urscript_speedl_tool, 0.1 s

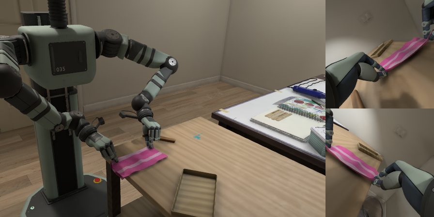R -139 525 761, 50 86 -13, 57 -44 -69, 0, tips 13 32 105, 15 43 106, 5 38 53, -8 36 47. L -21 526 867, 5 86 -51, -59 44 68, 0, tips 14 -31 105, 14 -43 105, 5 -38 53, -8 -36 47. Camera 544, 2 39 92, 100 -5 0

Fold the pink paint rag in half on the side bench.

speedl(in_tool([0.000, 0.000, 0.000, 0.00, 0.00, 0.00]), a=5) # right
rq_move(237) # right
set_thumb([-0.006, -0.101, 0.020]) # right
set_index([-0.013, 0.102, 0.011]) # right
set_middle([0.000, 0.000, 0.000]) # right
set_ring([0.000, 0.000, 0.000]) # right
speedl(in_tool([0.000, 0.000, 0.000, 0.00, 0.00, 0.00]), a=5) # left
rq_move(239) # left
set_thumb([0.000, 0.101, 0.020]) # left
set_index([-0.011, -0.111, 0.010]) # left
set_middle([0.000, 0.020, 0.021]) # left
set_ring([0.000, -0.008, 0.012]) # left
